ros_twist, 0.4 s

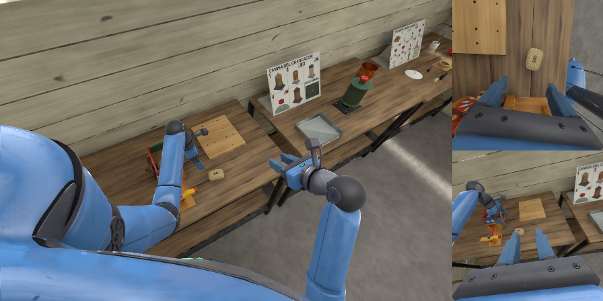R 462 -5 415, 53 63 -57, 77 -64 0, 33. L 514 320 160, 12 -24 -96, -75 -66 7, 80. Base. Head 21 55. Camera 98 26 941, 53 21 -82, 36 -93 0

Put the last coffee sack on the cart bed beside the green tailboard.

right_twist: {linear: {x: 0.000, y: 0.000, z: 0.000}, angular: {x: 0.00, y: 0.00, z: 0.00}}
right_gripper: {position: 0.033}
left_twist: {linear: {x: 0.038, y: -0.128, z: -0.137}, angular: {x: 0.10, y: -0.10, z: -0.17}}
left_gripper: {position: 0.080}
cmd_vel: {linear: {x: 0.000, y: 0.000}, angular: {z: 0.000}}
head: {pan: 0.00, tilt: 0.00}
